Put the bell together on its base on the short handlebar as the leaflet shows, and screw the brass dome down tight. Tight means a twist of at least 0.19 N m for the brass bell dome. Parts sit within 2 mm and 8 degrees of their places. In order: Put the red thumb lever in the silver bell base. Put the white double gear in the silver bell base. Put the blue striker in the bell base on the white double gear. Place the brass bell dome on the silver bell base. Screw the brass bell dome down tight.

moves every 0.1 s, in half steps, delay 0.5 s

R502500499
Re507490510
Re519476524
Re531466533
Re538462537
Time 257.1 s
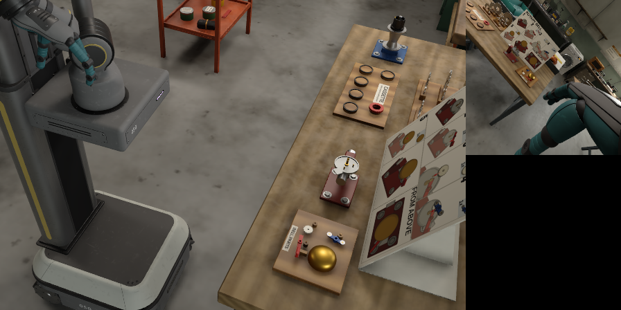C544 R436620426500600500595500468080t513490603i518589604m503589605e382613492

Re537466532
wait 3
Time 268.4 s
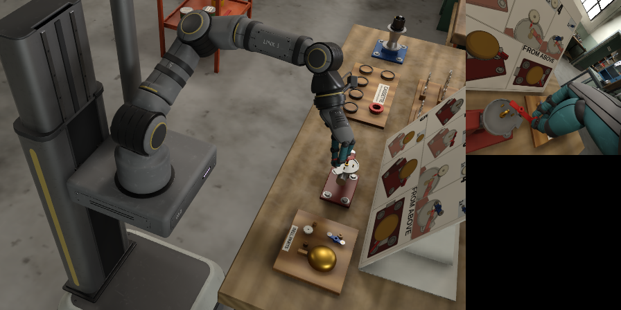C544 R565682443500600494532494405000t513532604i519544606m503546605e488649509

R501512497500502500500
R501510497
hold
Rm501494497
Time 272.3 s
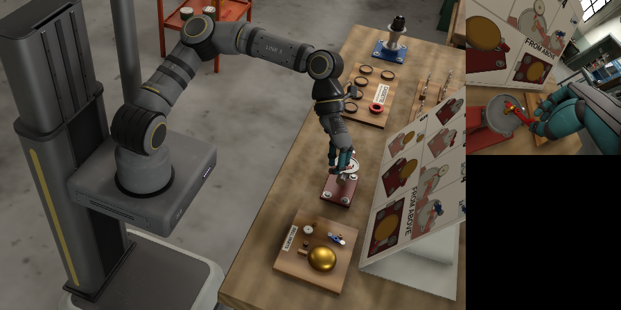C544 R565686442497599490531491405014t513525605i518551606m503552605e489653511

R456560419508474497500
R474540450504482500500
R488518477
hold
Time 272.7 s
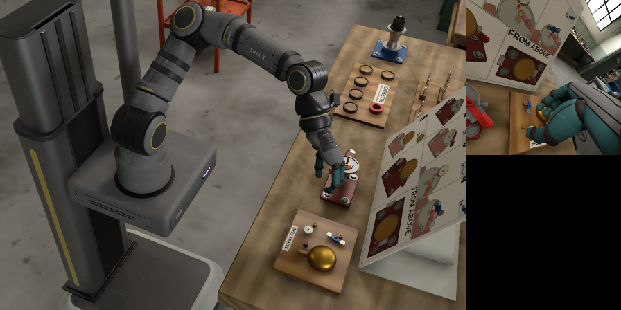C544 R556685426499600496548497412030t513518605i518561606m503561605e485641504

hold
R501500497
hold
hold
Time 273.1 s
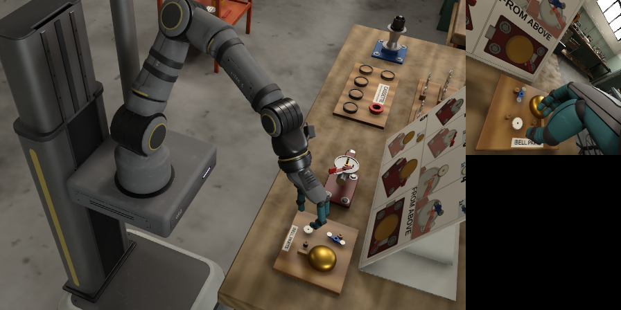C544 R549694413500600500561500420030t513518605i518561606m503561605e480630490

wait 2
Rt500499500i500501500m500499500
Rt500493501i499508501m500493497
Rt500483501i497518501m501482483
Rt500476499i496522499m501477467
Rt500478498i496519497m501484463
hold
Rm501500490
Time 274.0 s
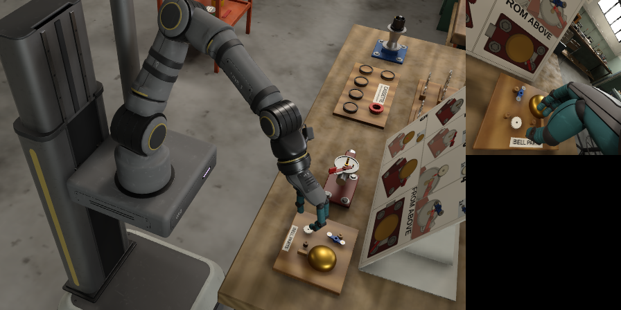C544 R549694413500600500561500421031t513517605i518562606m503561605e480629489

Rm501500496
hold
R500506500t500508500i499495501
R503516501t500512497i499490498
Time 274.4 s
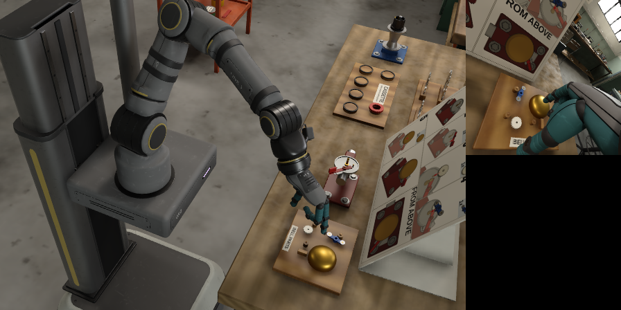C544 R549694413500600500561500421055t513493604i514586605m504537569e480629489

R504526502t500515491i500489495
R504530502t500513487i500488487
R505532504t500511490i500489489
R505532504t501511494i501490492
R506532501t500506499i500497499
